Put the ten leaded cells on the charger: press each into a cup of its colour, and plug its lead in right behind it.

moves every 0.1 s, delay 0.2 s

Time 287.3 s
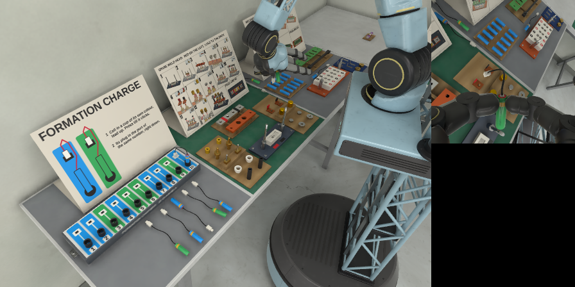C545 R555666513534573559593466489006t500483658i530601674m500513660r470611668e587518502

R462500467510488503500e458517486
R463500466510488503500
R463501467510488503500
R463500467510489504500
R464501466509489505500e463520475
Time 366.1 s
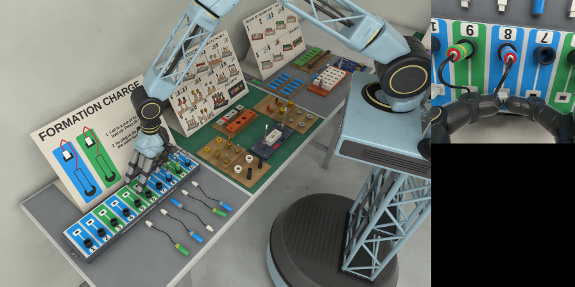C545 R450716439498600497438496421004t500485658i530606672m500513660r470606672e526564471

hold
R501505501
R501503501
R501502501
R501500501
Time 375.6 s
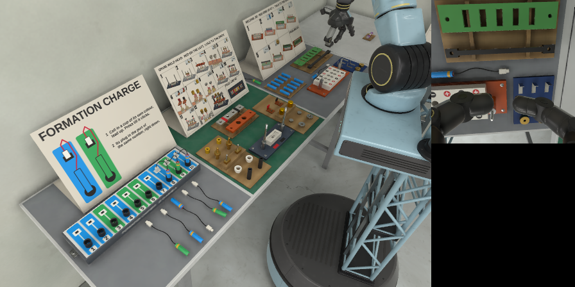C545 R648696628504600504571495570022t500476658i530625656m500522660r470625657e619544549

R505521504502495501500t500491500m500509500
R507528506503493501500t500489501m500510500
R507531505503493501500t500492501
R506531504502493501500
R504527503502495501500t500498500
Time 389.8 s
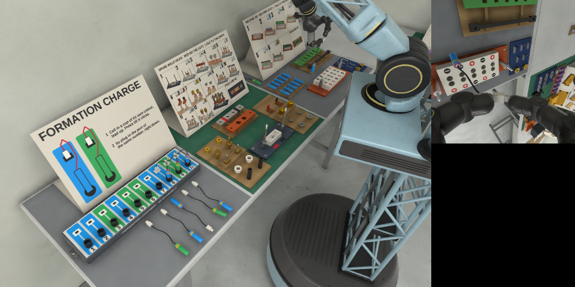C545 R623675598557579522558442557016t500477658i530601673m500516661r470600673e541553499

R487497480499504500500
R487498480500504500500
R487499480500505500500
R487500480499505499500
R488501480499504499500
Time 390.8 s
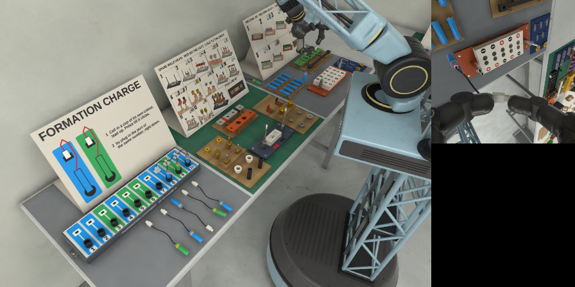C545 R610674577560579512566442548016t500477658i530601673m500516661r470600673e532555479

R493503477500504500500
R493503477499504500500
R494503477499504500500
R495503477500504500500
R495503476500503500500
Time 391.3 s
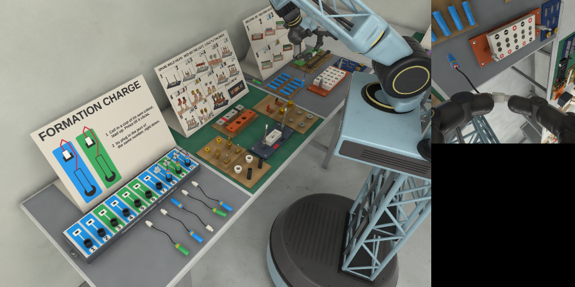C545 R606676563561579508570442542016t500477658i530601673m500516661r470600673e530556469

R496504476499503500500
R496504477499503500500
R497504482500503500500
R498503488500502500500
R499505495
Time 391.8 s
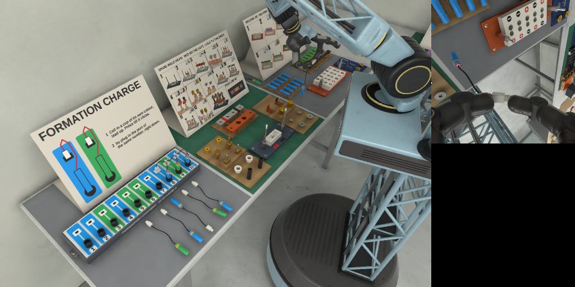C545 R604677552561579505572442539016t500477658i530601673m500516661r470600673e529556460

R501508500
R504514501
R506517502
R512515504
R516511505500500501500
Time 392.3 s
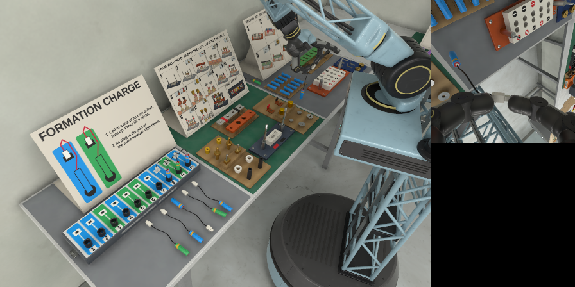C545 R605683551561579504572442538016t500477658i530601673m500516661r470600673e528559463

R520507507500500502500
R520504508500500502500
R521502508500500502500
R521502507501500502500
R520503507501501502500
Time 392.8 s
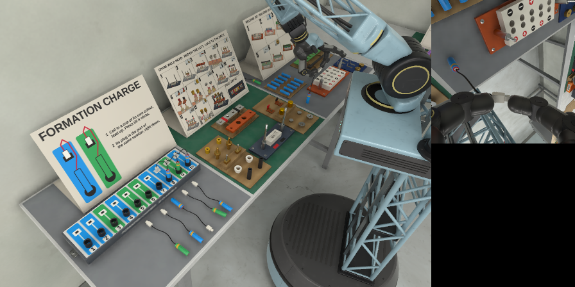C545 R615687555559580504573444538016t500477658i530601673m500516661r470600673e530558475

R519505507501501502500
R518508508501500503500
R518509507501500504500
R517510507501500504500
R516512506501501504500
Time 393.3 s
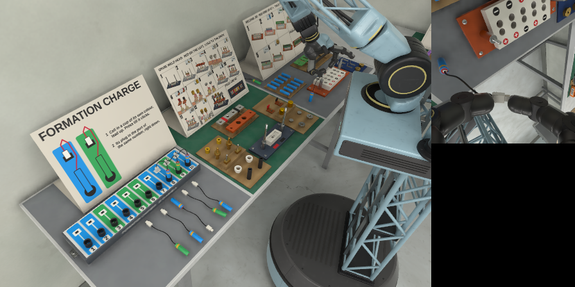C545 R625691559555583504576447537016t500477658i530601673m500516661r470600673e536554488

R516513505501501504500
R516514504501500504500
R515514504502500505500
R514515504502500505500
R513516505501501505500
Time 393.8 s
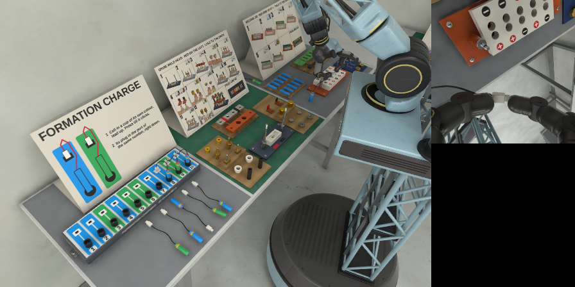C545 R633698562549587505580452535016t500477658i530601673m500516661r470600673e546550504

R512517505501501505500
R512518505501500506500
R512518504501500506500
R511518503502500507500
R509519502502501507500
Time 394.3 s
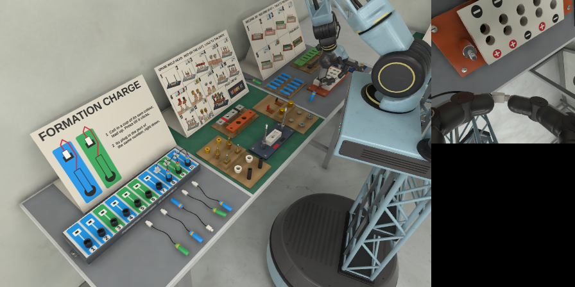C545 R640708564541591506585459534016t500477658i530601673m500516661r470600673e563546522

R508519501501501506500
R505518502501500506500
R504518501501500506500
R504518501501500506500
R503516501501500506500
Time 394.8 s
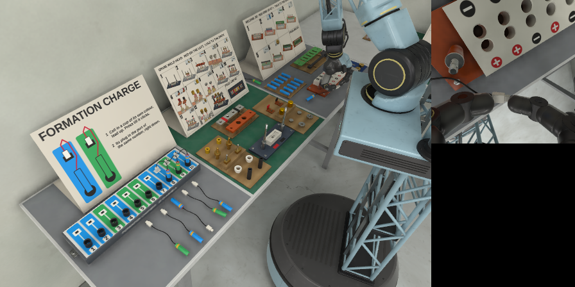C545 R644719565531595508589468532016t500477658i530601673m500516661r470600673e586544538

R501511501501500505500
R501506500
R500503500
hold
hold
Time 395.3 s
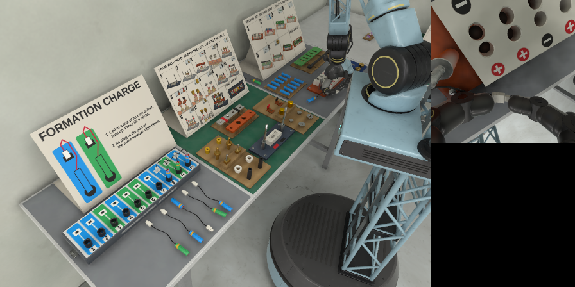C545 R644724565527596509590472532016t500477658i530601673m500516661r470600673e600545545

Ri500499500
R499501500i500502499m500495497r500503499
R500502500t500502499i500512493m500500499r500513493
Rt500500499i500516490m500504499r500518489
Rt500499500i500519487m500506500r500516489
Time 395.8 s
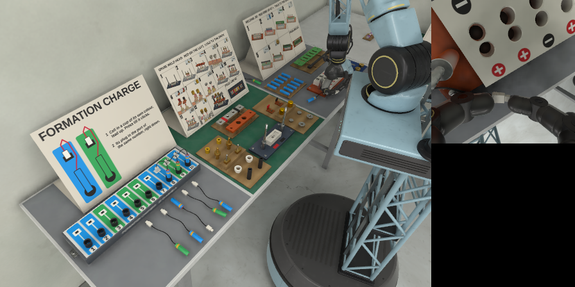C545 R644724565526596509591472532016t500477658i530604672m500516661r470604672e601545546

Ri500515489m500506500r500514489
Rm500503500
Rt500498500
Ri500502498
hold
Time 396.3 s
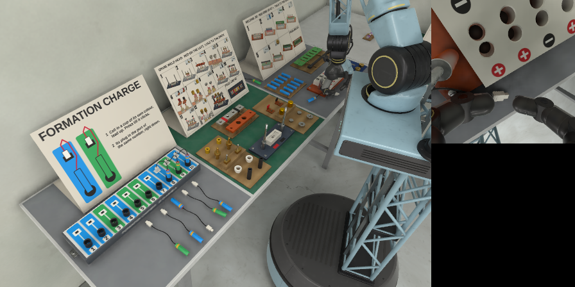C545 R644724565526596509591472532022t500477657i530623658m500522660r470624657e601545546

Rt500498501
hold
R499498499
R500494499500501501500
R501487499500502502500
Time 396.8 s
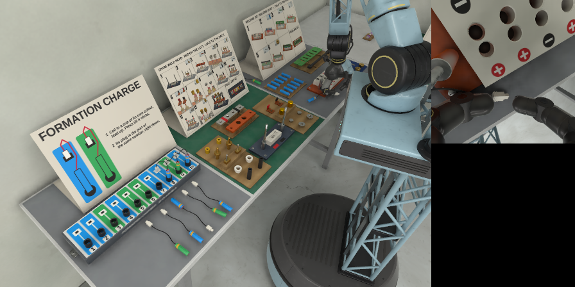C545 R644724565526596509591473532023t500476658i530623659m500522660r470625657e601545546

R501479498499503503500t500501500
R500475498499506504500t500501500
R496477497498511505500
R494481497498515506500
R491485497499517505500
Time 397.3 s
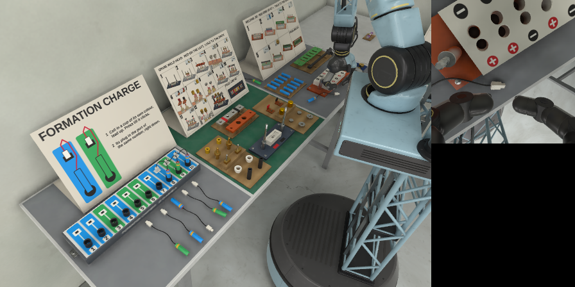C545 R643714564520598506595479523022t500476658i530623659m500522660r470625657e604535538

R490489496499517504500
R489492495499517503500
R489494496500517503500
R488494496500516503500
R488495495500517503500
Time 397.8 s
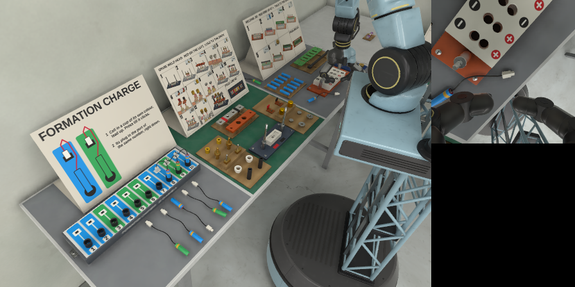C545 R638708562514599499599486492022t500476658i530623659m500522660r470625657e600531531

R487497495500517503500
R488499496501517503500
R487500496501517503500
R486502496501517503500
R484504496501516503500
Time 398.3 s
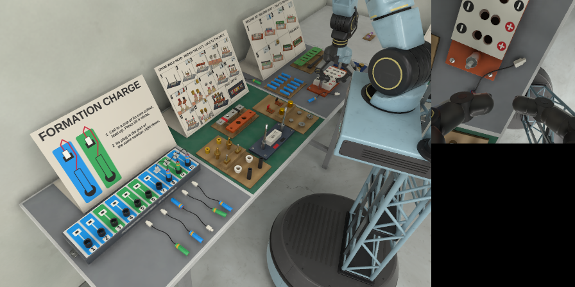C545 R631706560507600497592492461022t500476658i530623659m500522660r470625657e596530528

R483505496502516503500
R482506496502517503500
R482508496502517503500
R483511496502517503500
R486515496501515502500
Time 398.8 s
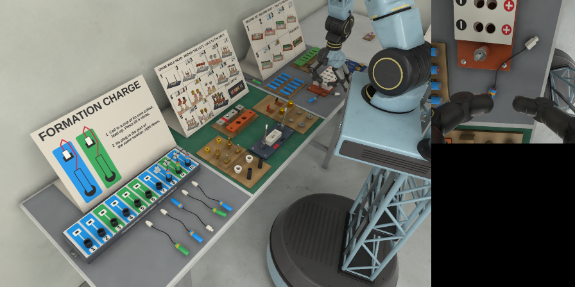C545 R622710558502600499575498434022t500476658i530623659m500522660r470625657e595531529

R490521497501512501500e515511521
R493523498500509501500e522513525
R497518499500505501500
R498510499500502500500
R499504500500501500500
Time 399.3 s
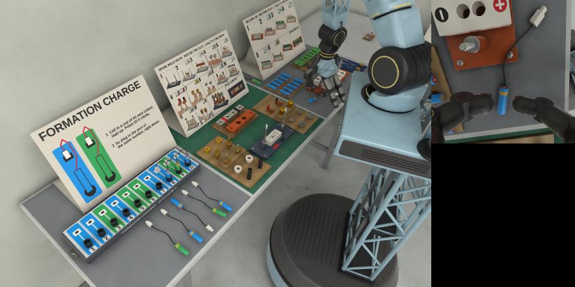C545 R617720556500600500560500420022t500476658i530623659m500522660r470625657e603537539

hold
hold
R500499500
hold
hold
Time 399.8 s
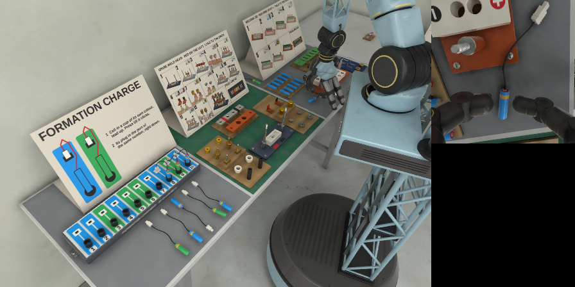C545 R616721556500600500559500419022t500476658i530623659m500522660r470625657e604538540

R500505499e511503506
R500509497e517506511
R501510496e508508510
R500509496500501500500e496508507
R499507498e489508504
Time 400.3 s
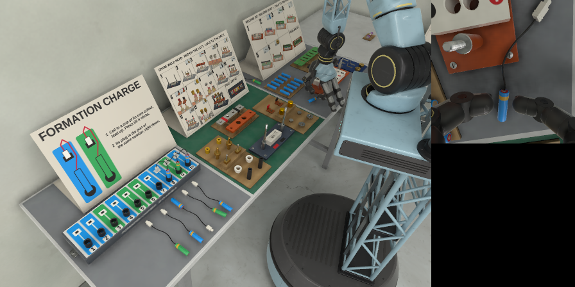C545 R617724555500600500559500419022t500476658i530623659m500522660r470625657e607540543

R499505501e487507502
R500505501e488506502
R500505500e490506502
Re493503500
Re497501499
